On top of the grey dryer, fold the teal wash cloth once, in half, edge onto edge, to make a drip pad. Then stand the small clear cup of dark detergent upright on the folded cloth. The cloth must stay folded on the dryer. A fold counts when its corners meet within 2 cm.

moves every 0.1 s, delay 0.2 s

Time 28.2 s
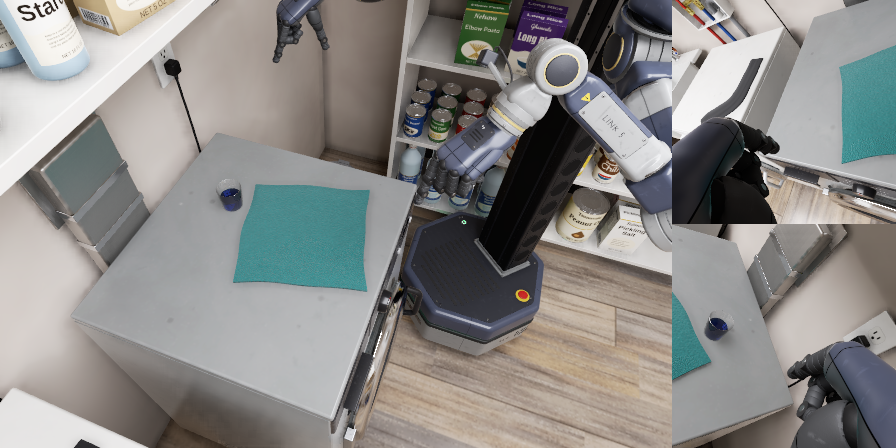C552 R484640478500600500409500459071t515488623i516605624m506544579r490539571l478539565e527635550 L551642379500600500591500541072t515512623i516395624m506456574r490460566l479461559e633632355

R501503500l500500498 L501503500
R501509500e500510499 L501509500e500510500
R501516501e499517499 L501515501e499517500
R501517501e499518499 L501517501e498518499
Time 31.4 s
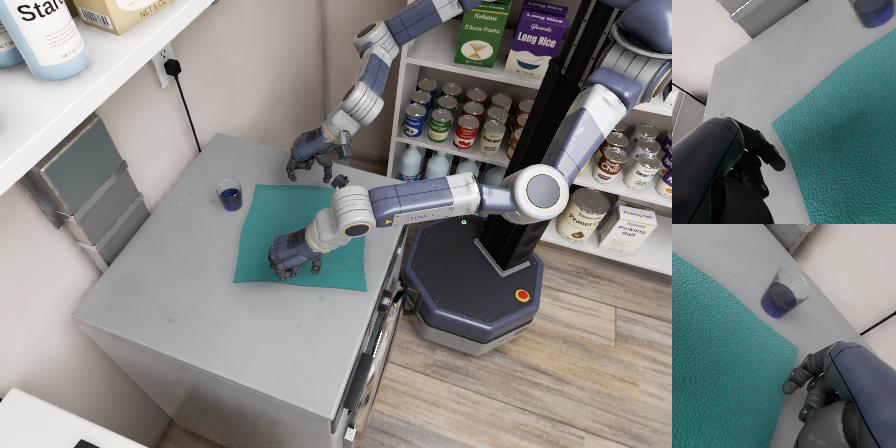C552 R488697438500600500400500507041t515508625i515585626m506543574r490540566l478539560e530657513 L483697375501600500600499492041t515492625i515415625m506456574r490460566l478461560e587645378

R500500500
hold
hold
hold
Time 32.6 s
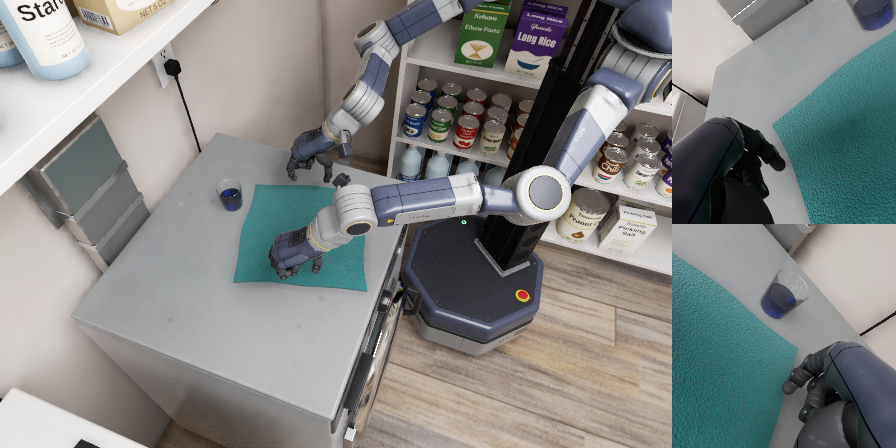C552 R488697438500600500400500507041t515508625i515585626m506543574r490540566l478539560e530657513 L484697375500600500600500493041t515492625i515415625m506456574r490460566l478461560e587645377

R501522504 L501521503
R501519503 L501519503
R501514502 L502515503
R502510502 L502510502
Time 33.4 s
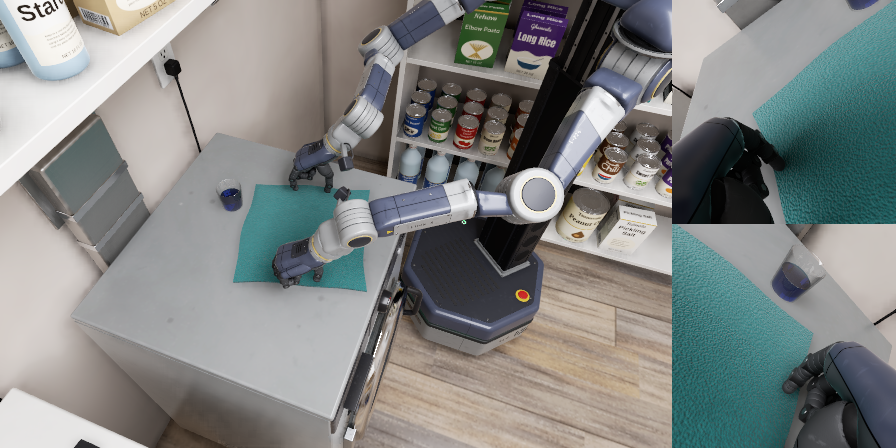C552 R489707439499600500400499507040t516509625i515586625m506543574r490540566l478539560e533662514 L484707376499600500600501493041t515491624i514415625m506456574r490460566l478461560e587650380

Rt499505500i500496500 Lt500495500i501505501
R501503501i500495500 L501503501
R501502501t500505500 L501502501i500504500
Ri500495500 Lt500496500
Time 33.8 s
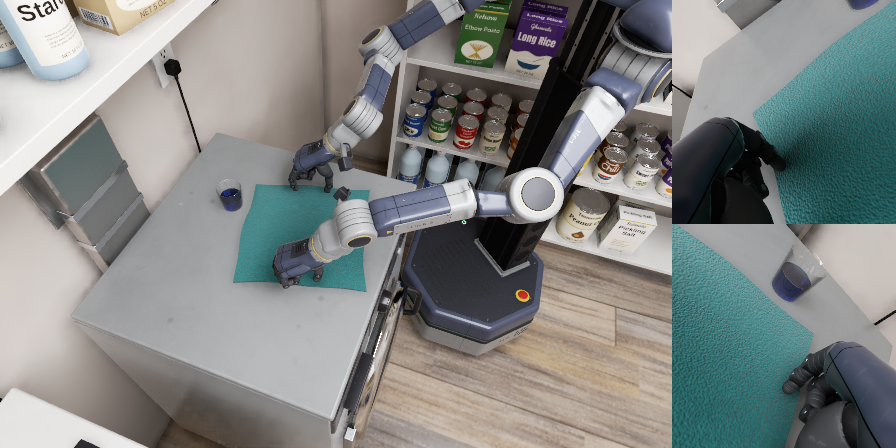C552 R489707439500600500400500507039t515509624i515584625m506543574r490540566l478539560e533662514 L484707376499600500600501493039t515490624i515417626m506456574r490460566l478461560e587650381

Rt500504500i500495500 Lt500496500
Ri500495500 Li500504500
Rt500499500i500495500 Lt500496500
Ri500495500 Lt500496500i500504500
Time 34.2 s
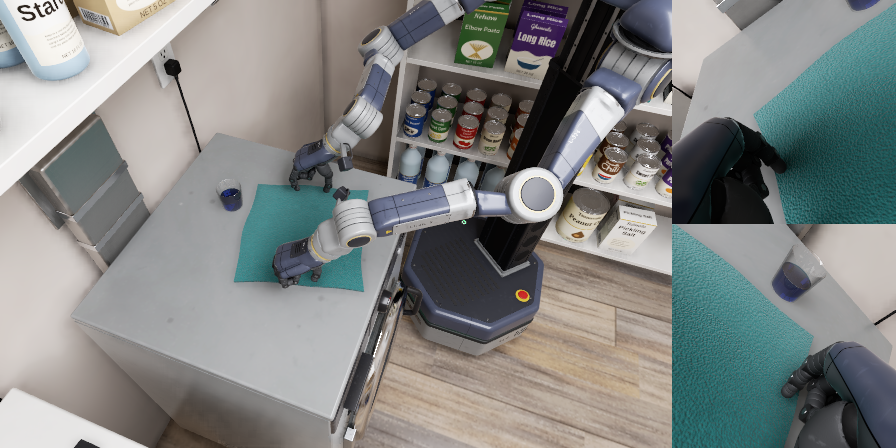C552 R489707439500600500400500507035t515511624i515580625m506543574r490540566l478539560e533662514 L483707376499600500600501493035t515487624i515418626m506456574r490460566l478461560e587650381

Ri500495500 Lt500496500i500505500
Ri500495500 Lt500496500
Ri500495500 Lt500496500i500506500
Ri500495500 Lt501496500i501506500
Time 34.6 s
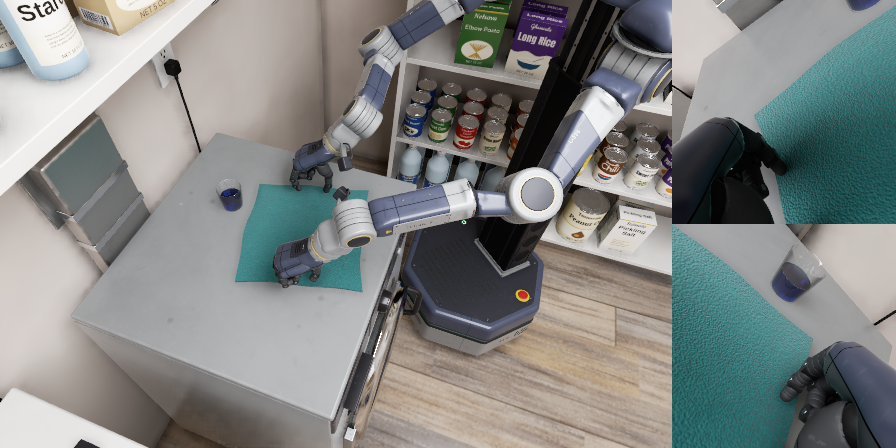C552 R488707439500600500400500507034t515510624i515576625m506543574r490540566l478539560e533662514 L483707376499600500600501493031t515485624i514421626m506456574r490460566l478461560e587650381

Ri500495500 Lt500496500i500506500
Ri500494500 Lt500496500i500507500
Ri500494500 Lt500496500i500507500
Ri500494500 Lt500495500i500508500
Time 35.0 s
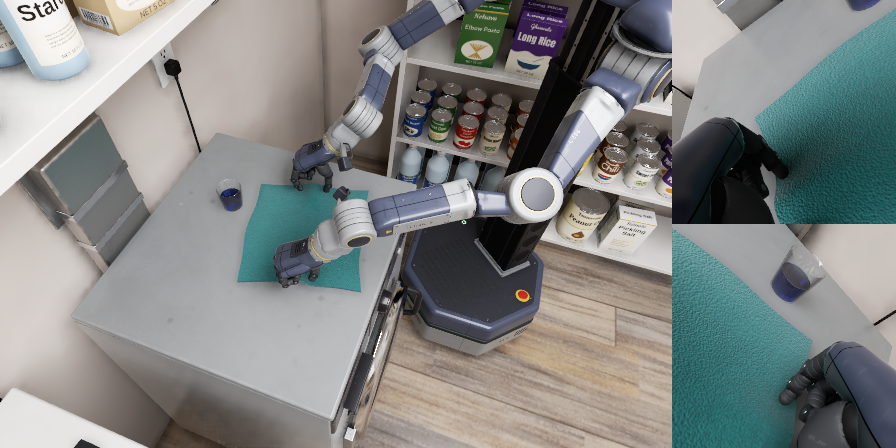C552 R488707439499600500400499507032t515510624i515572626m506543574r490540566l478539560e533662514 L483707376499600500600501493026t515482625i515426626m506457574r490460566l478461560e587650380

Ri500493500 Lt500495500i500508499
Ri501493500 Lt500495500i500509499
R502502501i501492499 L503501500t500495500i501508500e499497499
R502501501i501492499 Lt500495500i501506500e499497498
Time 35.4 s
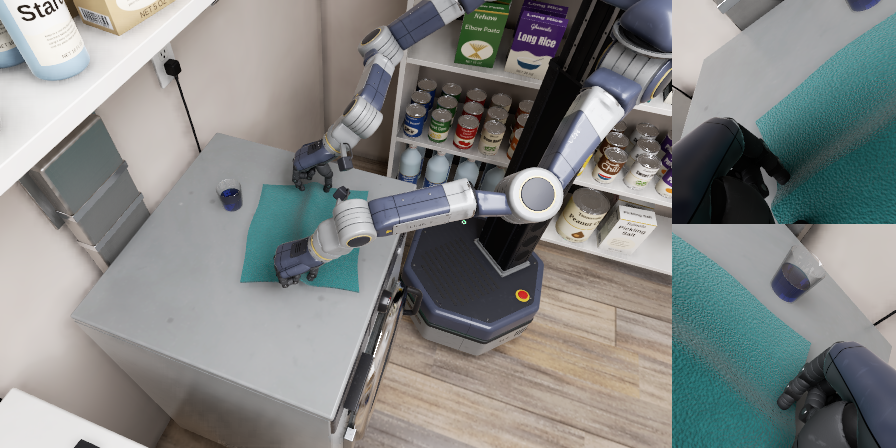C552 R488707439499600500400499507030t515510624i515567626m506543574r490540566l478539560e533662514 L483707376499600500600501492019t515479625i515433626m506457574r490460566l478461560e587650380

Ri501493499 Lt500494500i501507500
Ri500495500 Lt500494499i501508499
Ri500495500 Lt500494500
Ri500495500 Lt500494500i501507500
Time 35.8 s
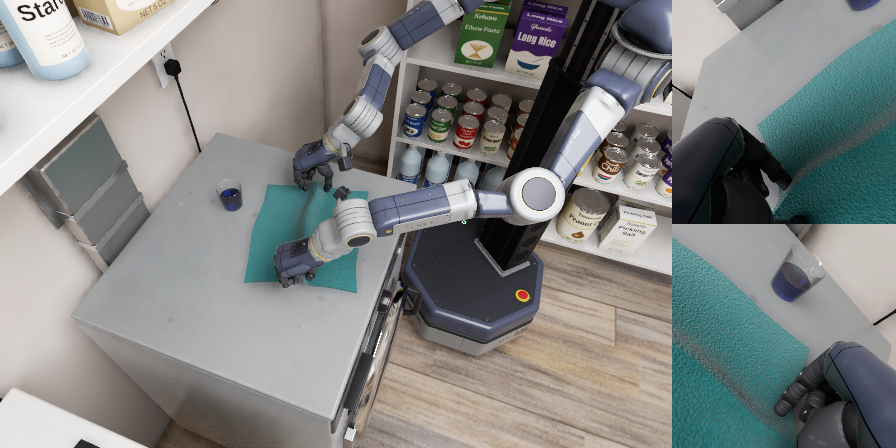C552 R489707439500600500400500507026t515510624i516560625m506543574r490540566l478539560e532662514 L484707376500600500600500493010t515473625i516440626m506456574r490460566l478461560e587649380

Ri501494500 Li501506500
Ri501494500 Lt500494500i501507499
Ri501493499 Lt500493499i501508498
Ri501493498 Lt500492499
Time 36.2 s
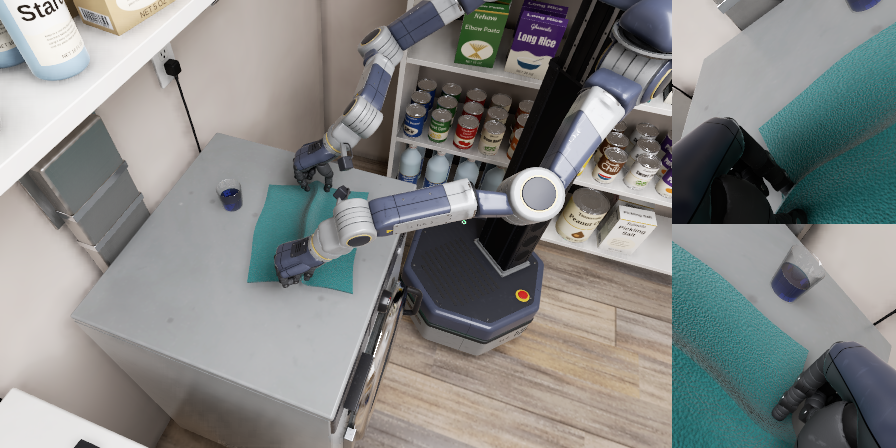C552 R489707439500600500400500507024t516510624i516555626m506543574r490540566l478539560e532662514 L484707376500600500600501493003t516469625i517446626m506456574r490460566l478461560e587649380

Rt500506500i501496499 Lt499496499i500504499
Rt500511500i501494498m500500498r500500499l501500499 Lt500491497i501508497m500500499r500500499l501500499
Rt500513499i501492497m500500497r500500497l501500497 Lt500487496i502511496m500500497r500500497l501500497
Rt500512499i501491497m500500497 Li502511496
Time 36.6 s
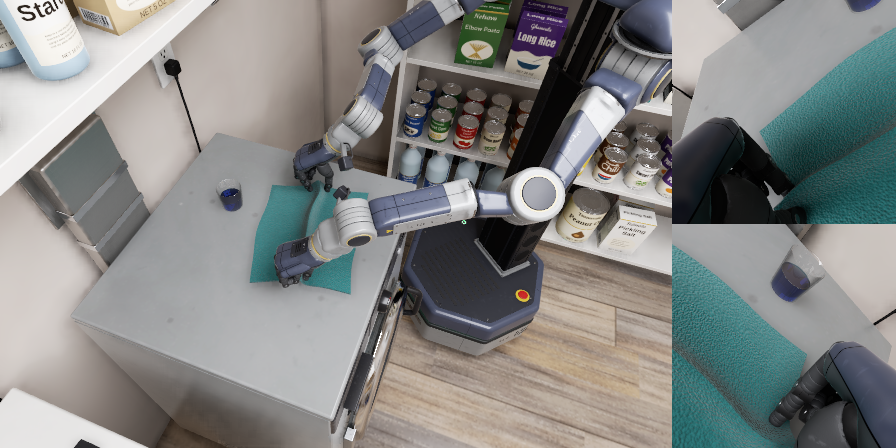C552 R489707439500600500400500507019t516513624i517549625m506543574r490540566l478539559e532662514 L484707376500600500600500493001t515468625i516448626m506456574r490460566l478461559e587649380

Rt500509499i501493497m500500497r500500497 Lm500500497r500500497
Rm500500497r500500497l501501498 Lm500500497r500500497l501499498
Rt500508499i501494497m500500497l501501498 Lm500500497l501499498
Ri501495498m500500497r500500497l500501498 Lm500500497r500500497l500500498
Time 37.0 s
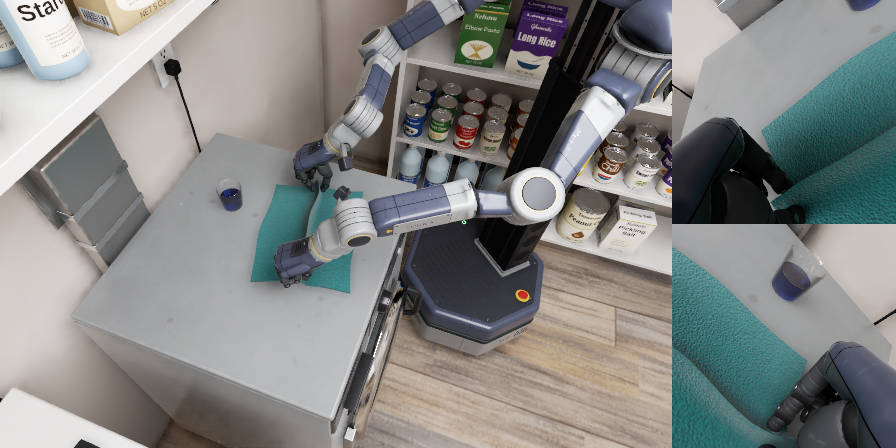C552 R489707439500600500400500507006t516522624i518543623m506544570r490540562l479539556e532662514 L484707376500600500600500493000t515467625i517448626m506456570r490460562l479461556e587649380

Rm500500497r500500497l500500498 Lm500500497r500500497l500500498
Rm500500497l500500498 Lm500500497l500500498
Rt500508499m500500497r500501497l500501498 Lm500500497r500499498l500499498
R500500501m500500497l500501498 L501500501m500500497r500499498l500499498
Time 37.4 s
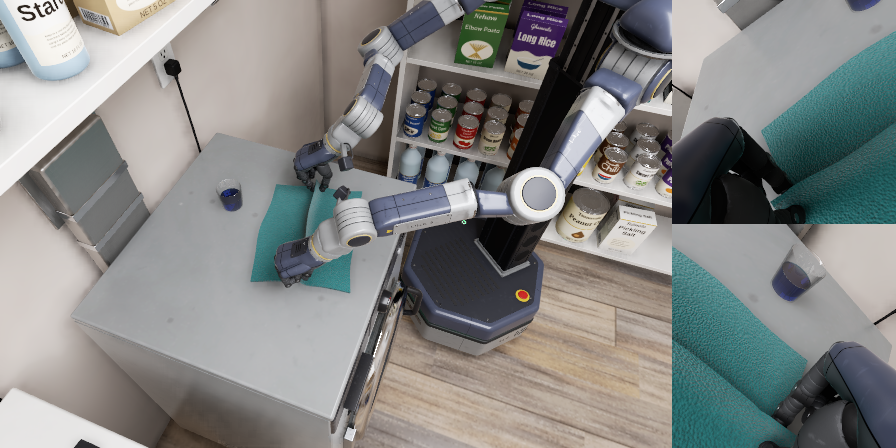C552 R489707439500600500400500507005t516523624i518543623m506544566r490540559l479540554e532662514 L484707376500600500600500493000t515467625i517448626m506456566r490460559l479460553e587649380

R499491501500500503500m500501498e496495501 L501491500500500503500m500499498
R498479502500500507500m500501498r500501499l500501499e494492501 L499480500500500507500r500499499l500499499
R498467502501500511500m500501499l500501499e493490501 L498468500501500510500m500499499l500499499
R498459502501500513500r500501499e492488499 L498459501501500513500r499498499
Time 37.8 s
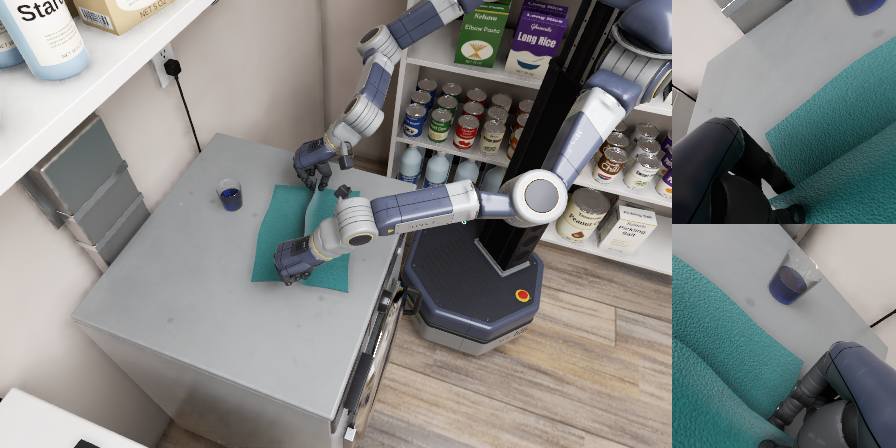C552 R488703439495600500400495507005t516524624i518544623m506544563r490541557l478541552e531660515 L483703376495600500600505493000t515466625i517448626m506456563r490459557l478459552e589649377

R495456503501500513500r499501499e491485498 L496456500501500514500
R491456503501500513500e491484498 L492456501501500513500
R486457503501501513500e491483498 L486457501501500513500
R482461504501501512500r500501500e491482499 L482460501501500512500
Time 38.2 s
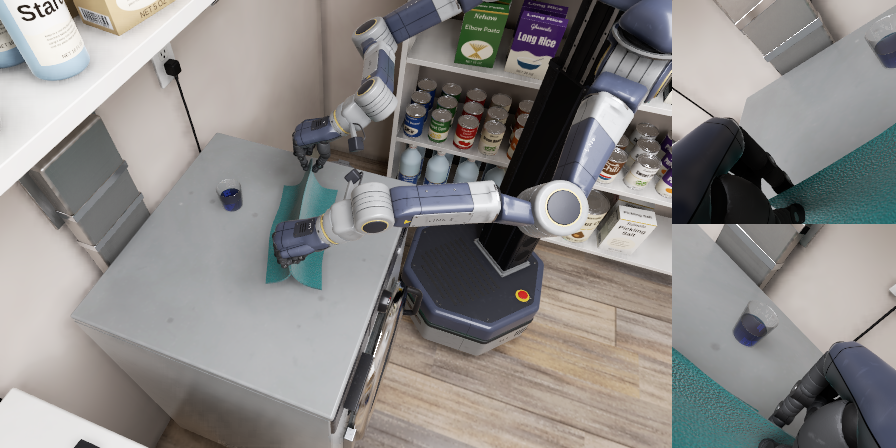C552 R485684440476597501403476507005t516525624i518545623m506545563r490542556l478542551e528655515 L480684376476597502597524493000t515466624i517447626m506455563r490457556l478458551e595649373

R475471504501500511500 L475470502501500511500
R470483505501500511500 L470482503501500510500
R471499505501500509500 L472500504500500508500
R479513504501500506500 L480512502500500506500
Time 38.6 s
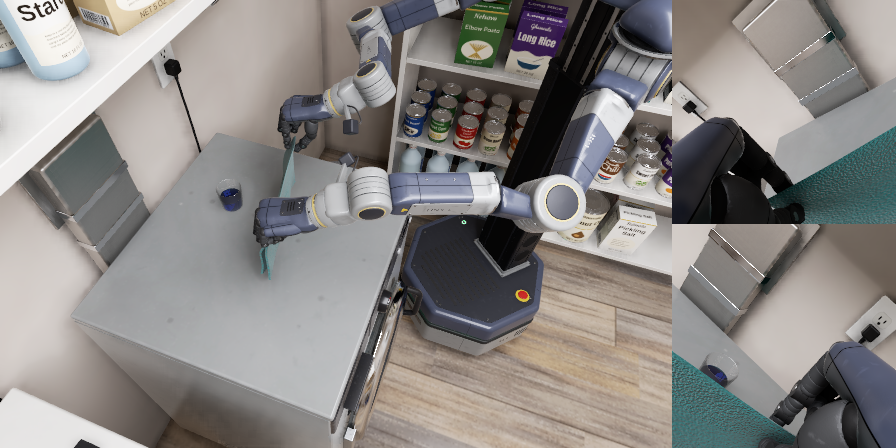C552 R473671441459591503409459507005t517525624i518545624m506545563r490543556l478542551e524648515 L468672377460592503591540493000t515465624i517447626m506455563r490457556l478458551e590646375

R497521502 L498520501500500504500
R515522500 L516520499
R533517498e506512500 L534516497
R543511497500500501500e506511498 L544510496500500501500
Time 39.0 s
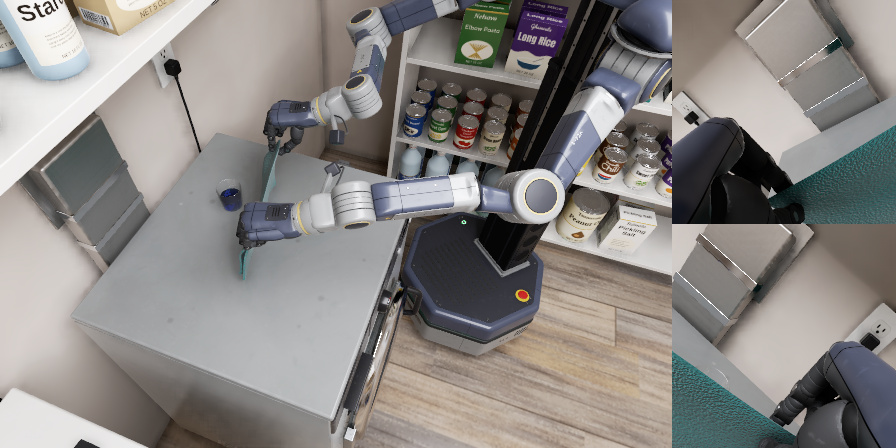C552 R470679441455589504411455507005t517525624i518545624m506545563r490543556l478542551e526652516 L465679377455589504589545493000t515465624i517447626m506455563r490457556l478458551e589651379

R547509497500500502500e507511495 L548509496
R546510498e508512493 L548510497500500501500
R543514499e509513492 L546514497500500501500e543524497
R542519498500500501500e511515491 L544519497501500501500e541523503
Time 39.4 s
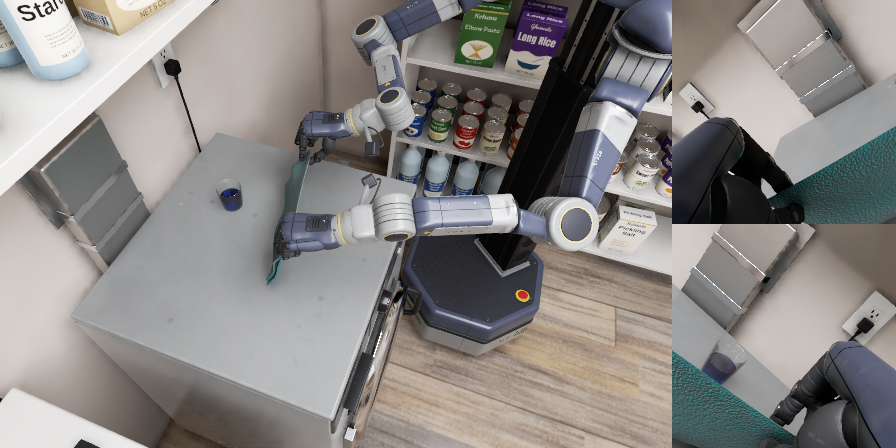C552 R490683440453588503412453507005t517525624i518545624m506545563r490543556l478542551e529657514 L484683375453588503588547493000t515465624i517447626m506455563r490457556l478458551e608662374

R539525498e513516490 L541525498501500501500e538524509
R536529498501500502500 L537530499500501502500
R531532498501500503500 L533532500500501503500
R527532498501500504500 L529531500501500503500
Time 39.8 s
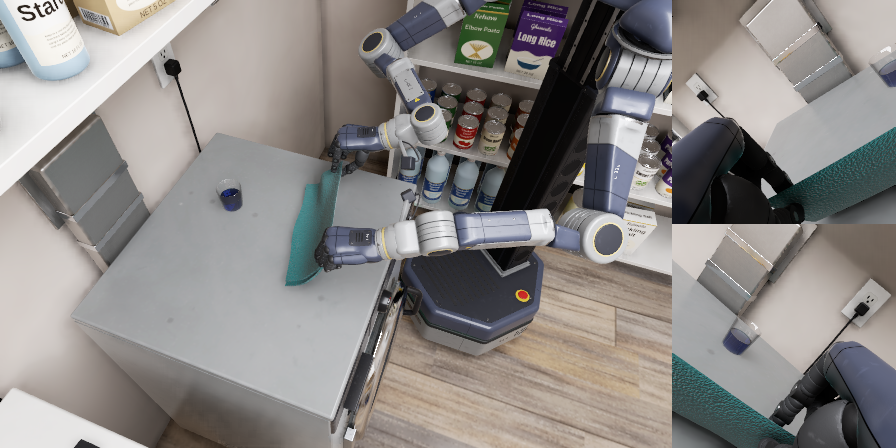C552 R506693438451587504413451507005t517525624i518545624m506545563r490543556l478542551e535664510 L501693374450587503587550493000t515465624i517447626m506455563r490457556l478458551e625673377

R524524498500500504500 L525524502501500503500
R520515497500500503500t499506499 L521516503500500503500
R512507499 L512508503
L504502502500501501500
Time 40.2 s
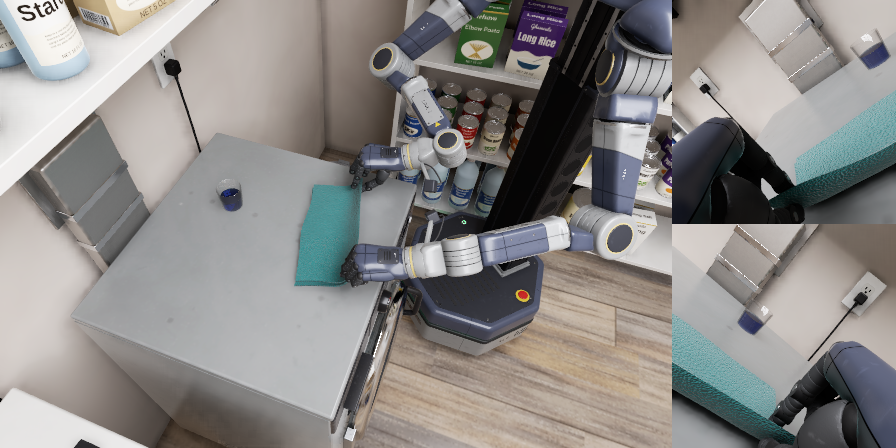C552 R517704437446584504416446507005t517525624i518545624m506545563r490543556l478542551e541670506 L512704374446584504584554494000t515465624i517447626m506455563r490457556l478458551e636681387

R500500501 L501499502500501500500
hold
hold
R503498501 L503498501t501491497
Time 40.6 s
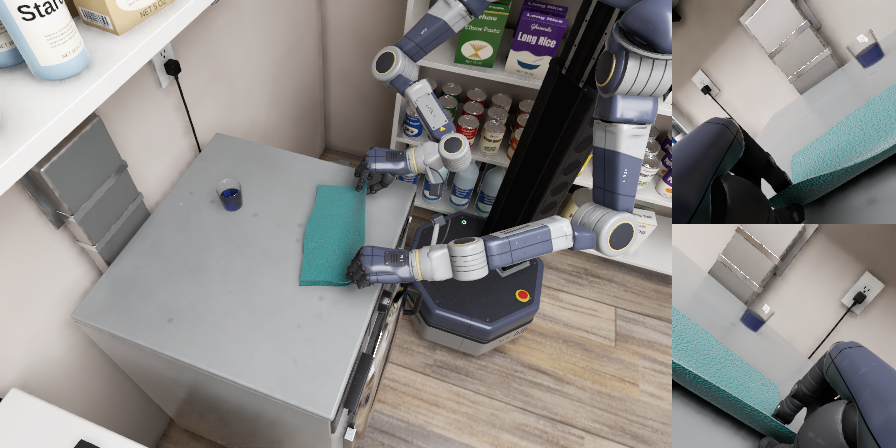C552 R517705437446584504416446507004t517525624i518545624m506545563r490543556l478542551e541670506 L513705374446584504584555494000t515465624i517447626m506455563r490457556l478458551e637682388

R506496500t499504500i500501500m500500502r500499502l500499501e499497497 L506496501t501496498i501504498m500501502r500500502l500501501
R511491500500500497500t499499500i498516502m500499506r500498506l501498505e498496496 L510493500500500497500t500506500i499491500m500501506r500501503l501501503
R515484502499500494500t498496501i497524503m500497509r500498505 L512488499500500495500t500512500i499482499m500503509r500502508l501503506
R514473505499500491500t499495501i498525501m500499508r500498507e501502503 L512478497499500492500t500514500i499481499m500500505r500501505l501502507e503489482
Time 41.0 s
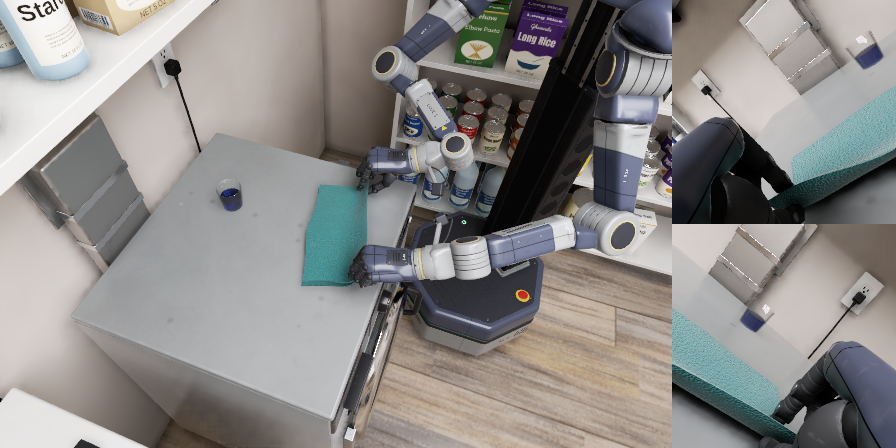C552 R520703437447585504415447507005t516526624i517549624m506544565r490542558l478541552e541669505 L515703374447585504584553494000t515466624i517445626m506456565r490458558l478459552e638681388

R510463508499499489500i498515500m500500505r500499505l500500502e518520508 L510471494499500490500t500510500i499487499m500500502e499482474
R499458511499499487500m500500502l500500502e523523509 L506464490499500490500t500504500i499495500m500500502r500500502e491476469
R486457513500498487500i500501500m500501502e515513504 L502458487499500489500m500500504e484469465
R469468507500494490500l500500502e501502505 L499457481499500488500r500500502l500500501e481463463
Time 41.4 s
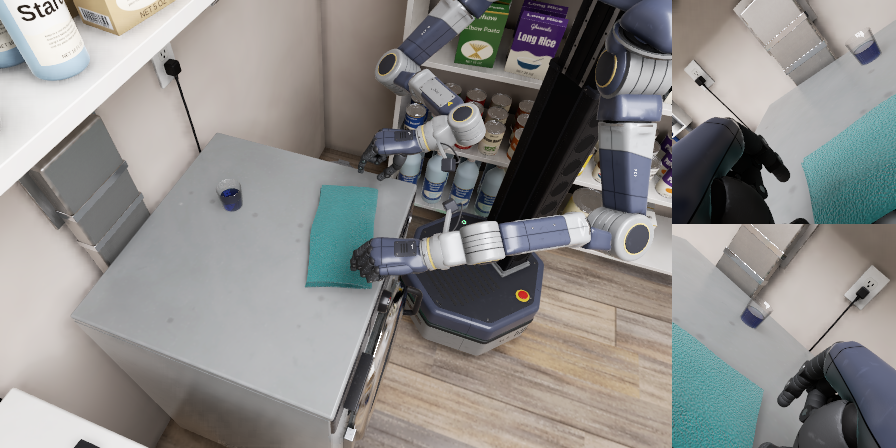C552 R524689439462593502408462506021t515521625i515572626m507543573r490540565l478540557e546675508 L520692371459591503591542493022t515479624i515427625m506457571r490459563l479461559e638675379

R455485499501490494500 L499461475499500489500r500500502e480461467
R447496494501488497500 L500465470500500491500i500501500e483462473
R446500492500487498500 L501470467500500492500r500501501
R446502492500488497500l501499501 L502475469499500493500
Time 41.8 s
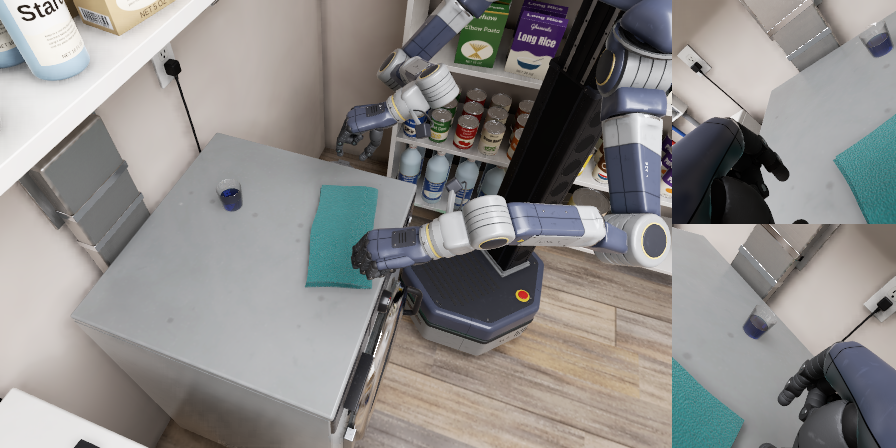C552 R507680439473596500404473493022t515521625i515572626m507544574r490540566l478540559e544673511 L520675360474597502596526493022t515479624i515427625m506457574r490459566l478461560e631659364

R446502492500488497500 L501480475499500494500
R446502491500488498500 L501488485
R446502492500488498500e482480502 L501495495
R446502492500488497500
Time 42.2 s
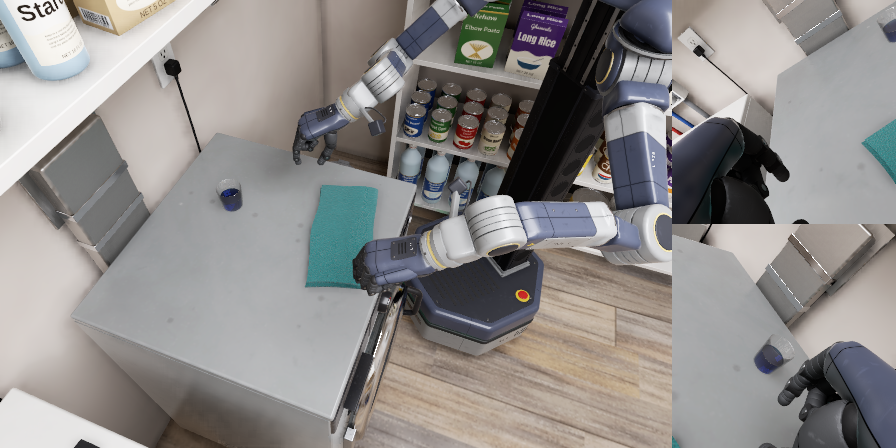C552 R483681435478598497406478476022t515521625i515572626m507544574r490540566l479539559e538668514 L520667349482598502598518493022t515479624i515427625m506457574r490460566l478461560e626648359

R446501492499488497500
R447502491499488497500
R447502491500488498500
R453502492500490498500
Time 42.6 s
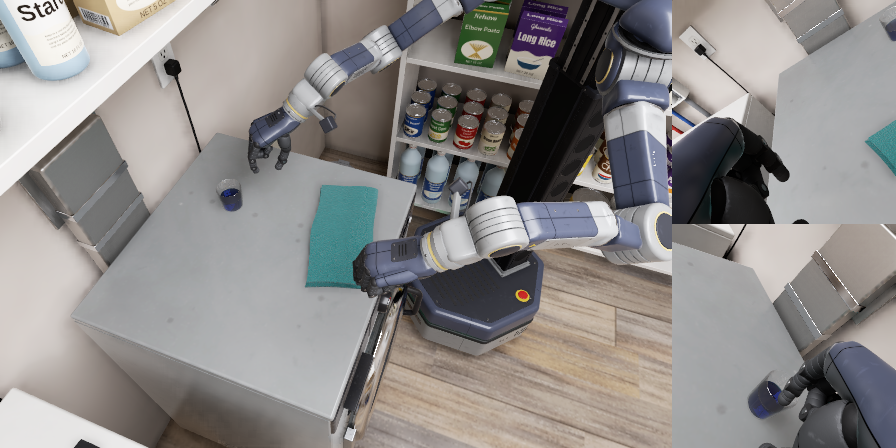C552 R460682430485599494410483459022t515521625i515572626m507544574r490540566l479539559e530657511 L521667348482598501598518493022t515479624i515427625m506457574r490460566l478461560e626648359

R461501494500492498500
R476500497499495500500
R491500500499498501500
hold
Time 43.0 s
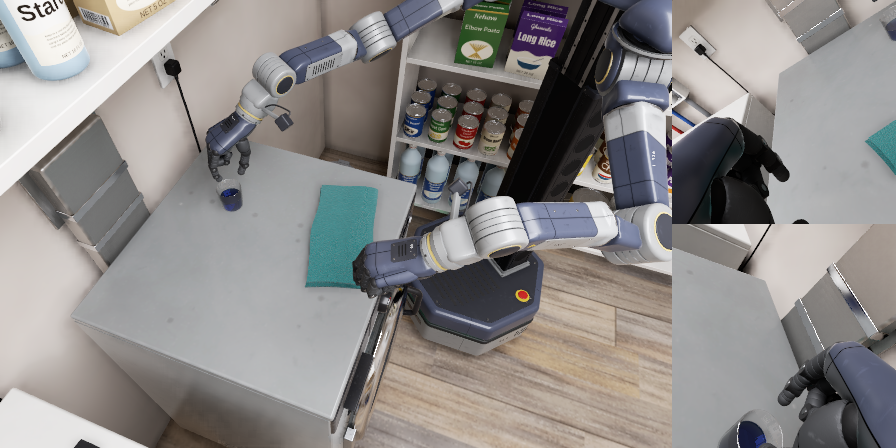C552 R443682427489599493416486447022t515521625i515572626m507544574r490540566l479539559e526644501 L520667348482598501598518493022t515479624i515427625m506457574r490460566l478461560e626648359

hold
hold
hold
L500499501
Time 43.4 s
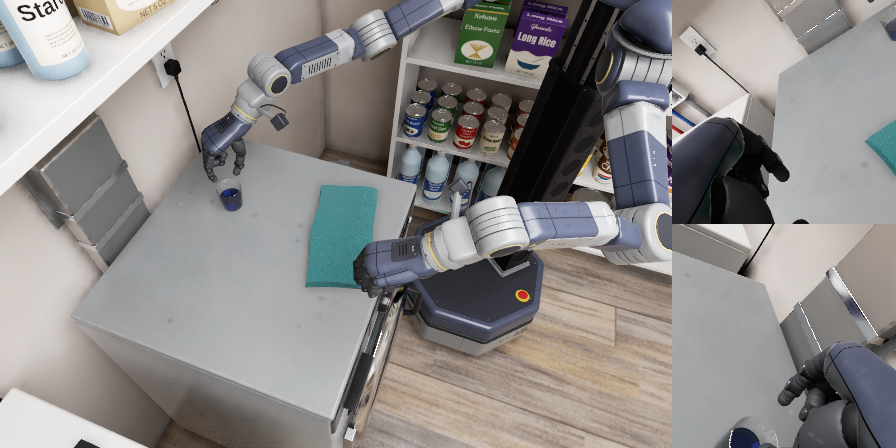C552 R443683427488599492416486447022t515521625i515572626m507544574r490540566l479539559e526644501 L521667348482598501598518493022t515479624i515427625m506457574r490460566l478461560e626648359

R501500502 L500499501
L500499502
hold
hold
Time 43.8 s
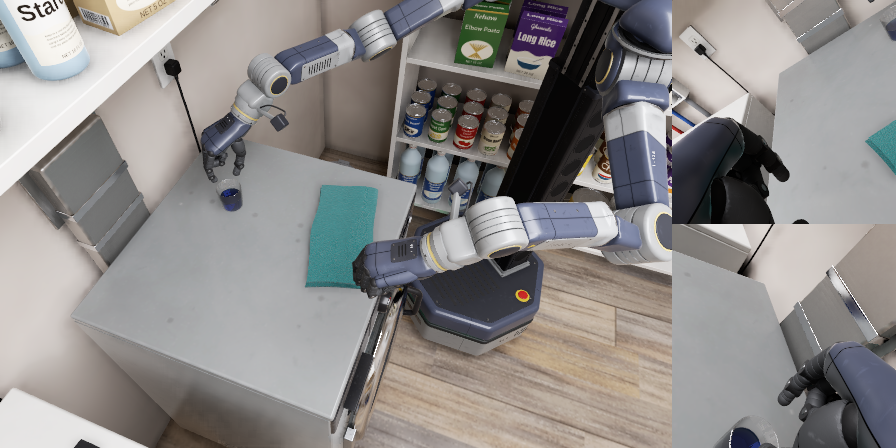C552 R443683427488599492416486447022t515521625i515572626m507544574r490540566l479539559e526644501 L520667348482598501598518493022t515479624i515427625m506457574r490460566l478461560e626648359

hold
Rt500498500i500503500m500500501
Rt500490501i501512501m499500514r500499506l500500502
Rt500478501i502523501m498517538r499502529l501497517
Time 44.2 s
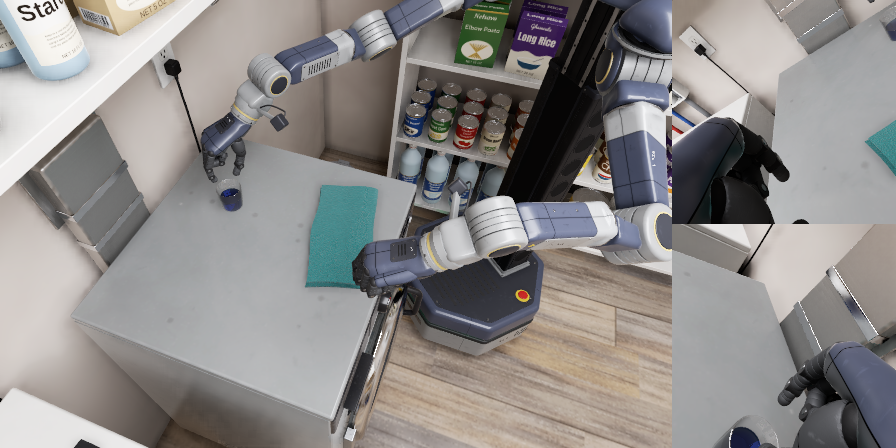C552 R443683427488599492416486447022t515521625i515573626m507544575r490540566l479539559e526644501 L520667348482598501598518493022t515479624i515427625m506457574r490460566l478461560e626648360

Rt500472499i505528499m497549548r497531552l498514542
Rt500476497i504519498m498559535r498564548l493548545
Ri504511497m500547513r498563526l492563526
Rm500521500l493548504
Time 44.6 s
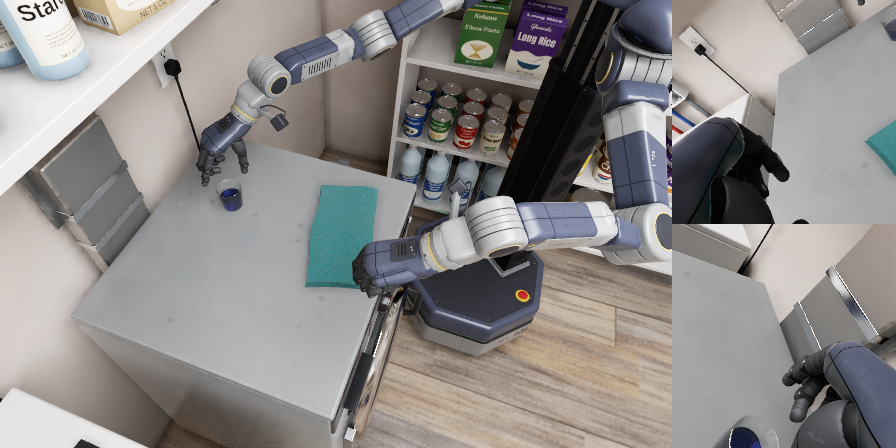C552 R443683427488599493416486447084t515494625i519601626m504584625r488566618l477551601e526644501 L520667348482598501598518493022t515479624i515427625m506457574r490460566l478461560e626648359

Rm500508499r500514498l499524494
Rl500509496
Rl501505497
R501507503t500509501i500498500m500494500r500496500l501496502
